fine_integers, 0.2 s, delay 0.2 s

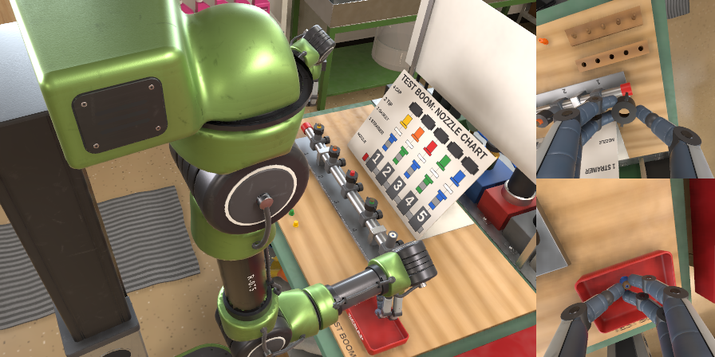R 459 -197 912, -5 -15 -99, -33 -93 16, 0, tips 0 -10 144, 12 12 146, -12 2 145. L 636 444 1045, 0 0 -100, 47 88 0, 23, tips 0 20 144, 12 -19 146, -12 -20 146. Base. Camera -74 -560 1904, 35 61 -70, 88 -47 3
45934,-19681,91248,29396,-5052,-369,0,0,-974,14420,1151,1160,14645,-1152,209,14452,63555,44409,104451,-7658,-30458,21,2286,0,2019,14431,1151,-1948,14581,-1152,-2006,14584,0,0,0

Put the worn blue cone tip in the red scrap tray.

45981,-19700,89867,29399,-5051,-331,0,0,-486,14177,1151,309,14326,-1151,161,14439,63560,44416,104448,-7658,-30457,25,829,0,-134,13598,1151,-56,13848,-1152,141,13623,1,-1,-1
